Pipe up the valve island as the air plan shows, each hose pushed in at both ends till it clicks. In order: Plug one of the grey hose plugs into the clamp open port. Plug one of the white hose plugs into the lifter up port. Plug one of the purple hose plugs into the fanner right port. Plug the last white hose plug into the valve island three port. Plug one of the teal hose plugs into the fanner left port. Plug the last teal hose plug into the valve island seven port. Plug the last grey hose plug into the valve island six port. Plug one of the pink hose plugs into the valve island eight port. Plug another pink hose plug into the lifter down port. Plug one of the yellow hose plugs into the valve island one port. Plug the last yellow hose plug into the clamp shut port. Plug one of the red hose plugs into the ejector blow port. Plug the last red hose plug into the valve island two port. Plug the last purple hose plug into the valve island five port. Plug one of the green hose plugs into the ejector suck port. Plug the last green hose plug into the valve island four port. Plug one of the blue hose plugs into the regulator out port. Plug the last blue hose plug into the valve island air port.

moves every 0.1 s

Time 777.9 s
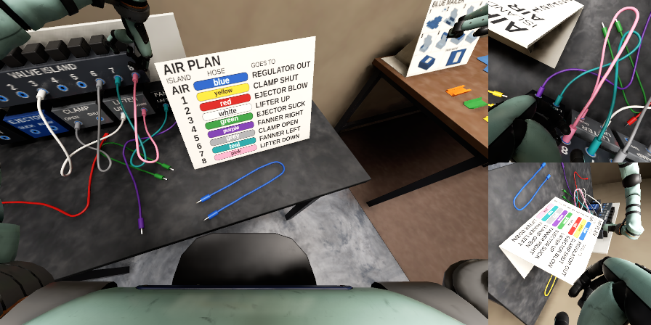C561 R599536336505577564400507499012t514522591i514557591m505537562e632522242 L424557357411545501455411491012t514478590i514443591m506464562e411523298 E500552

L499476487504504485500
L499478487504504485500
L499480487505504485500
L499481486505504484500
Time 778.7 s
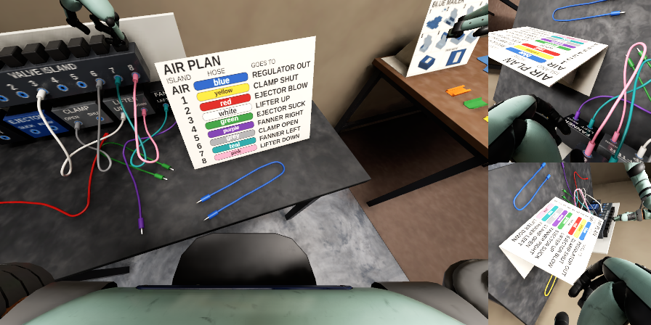C561 R599536336505577564400507499012t514522591i514557591m505537562e632522243 L425541346442579520419443489012t514478590i514443591m506464562e393520284 E500552

L500486487505505484500
L500487486505504484500
L499488485504504485500
L500490485504504485500
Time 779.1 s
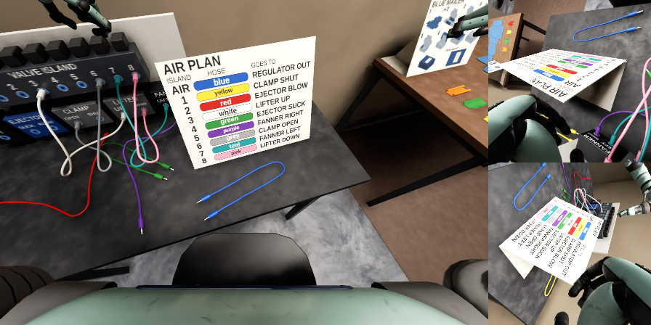C561 R599536336505577564400507499012t514522591i514557591m505537562e632522243 L427536340466589531406467492012t514478590i514443591m506464562e385522276 E500552

L500492486504504484500
L500494486504505484500e485512482
L501495487505505485500
L501496489504504487500
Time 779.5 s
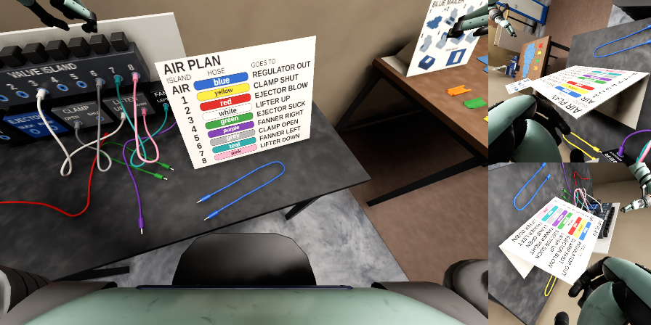C561 R599536336505577564400507499012t514522591i514557591m505537562e632522243 L428534335487591539401488497012t514478590i514443591m506464562e378526267 E500552

L501497490503503489500
L500498492502502492500
L500498494501502495500
L500499497501501497500
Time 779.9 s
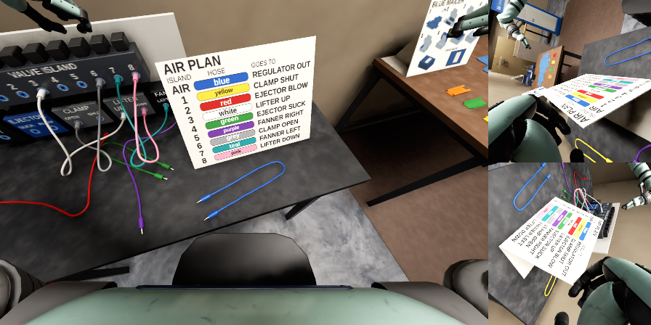C561 R599536336505577564400507499012t514522591i514557591m505537562e632522243 L429533332501590543400501500012t514478590i514443591m506464562e375527262 E500552

hold
hold
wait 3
L500500499
hold
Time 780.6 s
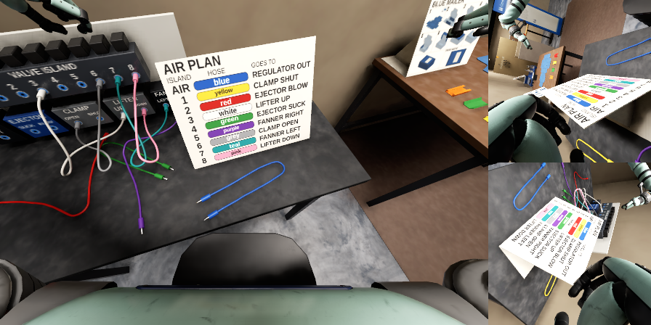C561 R599536336505577564400507499012t514522591i514557591m505537562e632522243 L429533332501590543400501500012t514478590i514443591m506464562e375527261 E500552

hold
hold
B500499502
B499495508
B498490518
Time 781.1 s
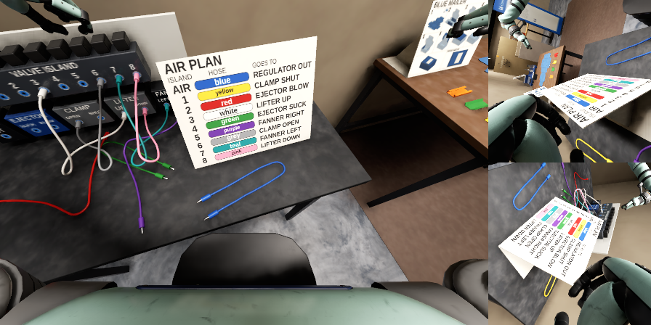C561 R599535336505577563400507499012t514522591i514557591m505537562e633522243 L429534332502590543400502500012t514478590i514443591m506464562e375527261 E500552

B497484528
B496478537
B495473546
B495469554
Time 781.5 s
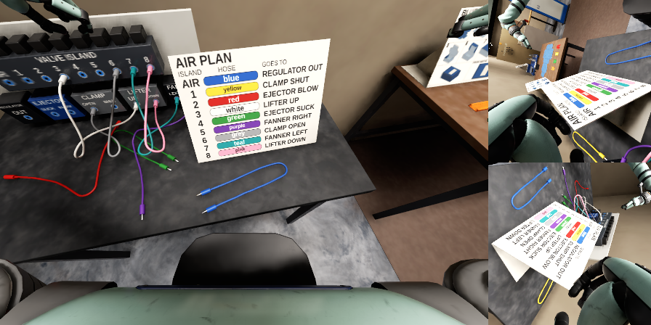C561 R599535336505577564400507499012t514522591i514557591m505537562e632522243 L429533332501590543400502500012t514478590i514443591m506464562e375527261 E500552

L502498499 B494465561
B494462566
B494459571
B493457575
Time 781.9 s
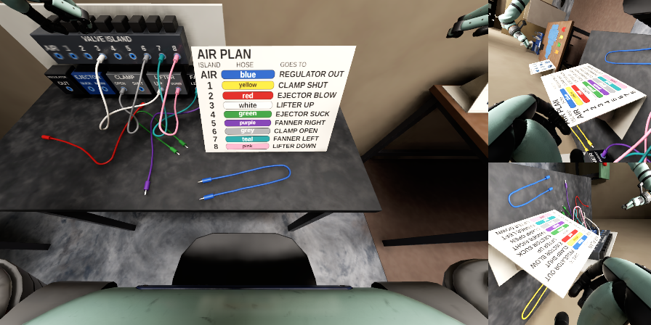C561 R599535336505577564400507499012t514522591i514557591m505537562e632522243 L429533333502590543400502500012t514478590i514443591m506464562e375527261 E500552

B493455577
B493455578
B493455577
B494456575
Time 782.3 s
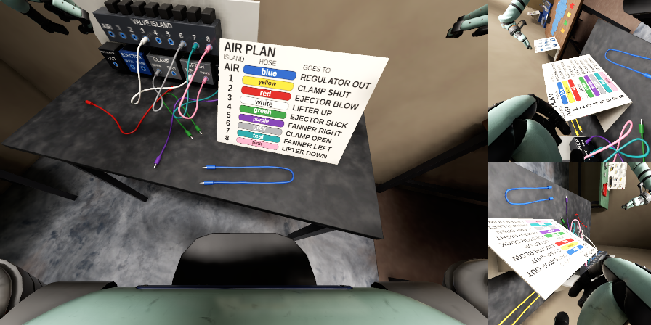C561 R599536336505577564400507499012t514522591i514557591m505537562e632522244 L429533333501590543400501500012t514478590i514443591m506464562e375528262 E500552

B494458573
B494461568
B494464563
B494468556
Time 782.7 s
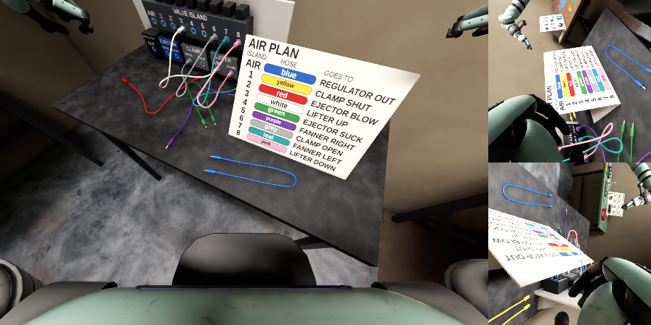C561 R599536336505577563400507499012t514522591i514557591m505537562e631522243 L429533333501590543400501500012t514478590i514443591m506464562e374527261 E500552

B495473548
B496477540
B497482531
B498488521
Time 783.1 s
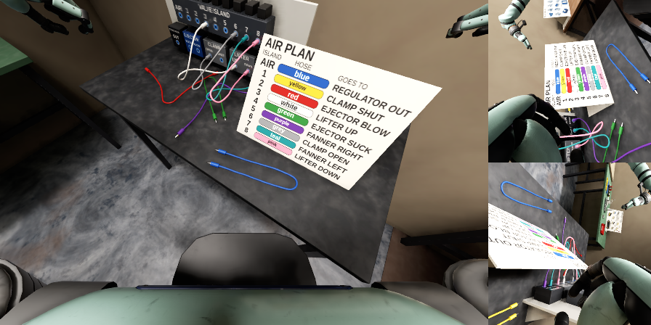C561 R599536336505577563400507499012t514522591i514557591m505537562e631522243 L429533333501590543400501500012t514478590i514443591m506464562e374528261 E500552

B499494511
hold
hold
hold
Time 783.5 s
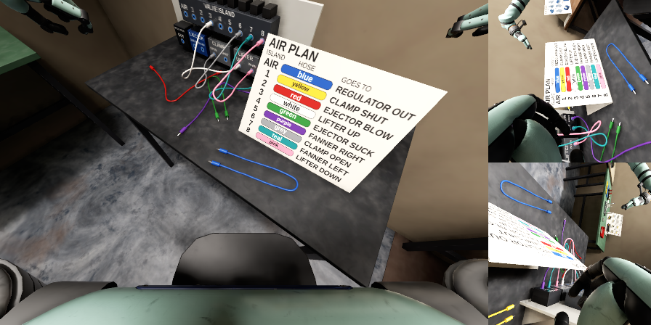C561 R599536336505577564400507499012t514522591i514557591m505537562e632522243 L429533332501590543400501500012t514478590i514443591m506464562e375527261 E500552

hold
hold
hold
R500497498 L500502499e500506503
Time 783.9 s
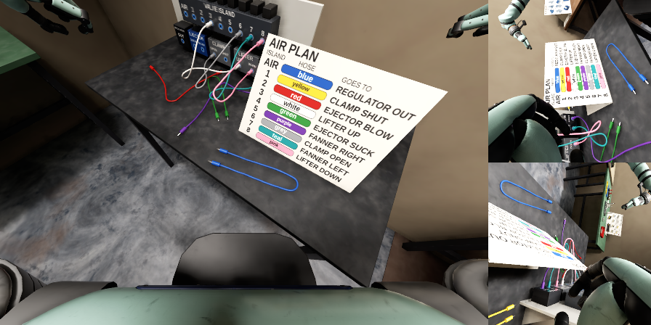C561 R599536336505577564400507499012t514522591i514557591m505537562e632522243 L429533332501590543400501500012t514478590i514443591m506464562e375527261 E500552

Re500507504 L499507500e500514507
Re499512506 L499511500e500519508
Re499516508 L500513500e500521508
Re499518509 L500515500e500523508
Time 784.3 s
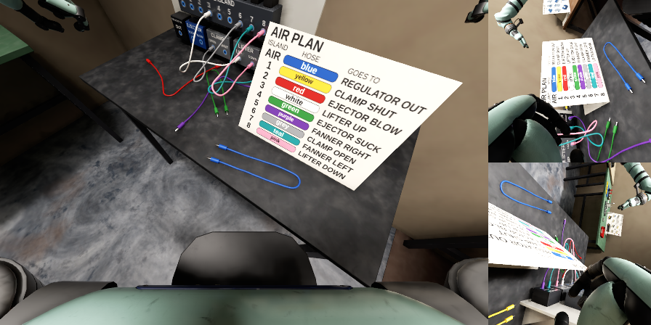C563 R599530333505577563400507499012t514522591i514557591m505537562e632521242 L429533330501590543400501500012t514478590i514443591m506464562e375529261 E500552

Re499519510 L500516499e499523507
Re500521512 L500515498500500500500e499522506
Re500520513 L499513498e499520506
R500499498e499518512 L499511498e499518505
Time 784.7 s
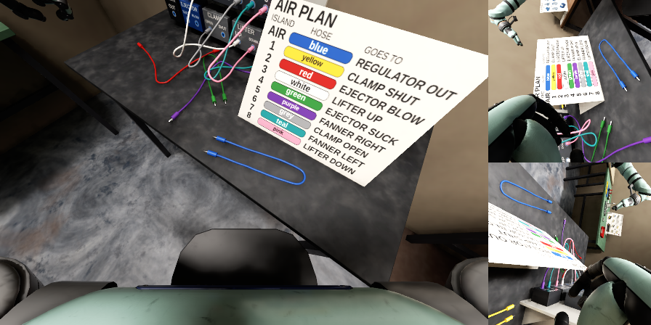C565 R599520328505577564400507499012t514522591i514557591m505537562e631519241 L429531325501590543400501500012t514478590i514443591m506464562e374530257 E500552

Re499515511 L500508497e500515505
R500500499 L500504497e500510504
R500499499 L500499497e500504502
hold
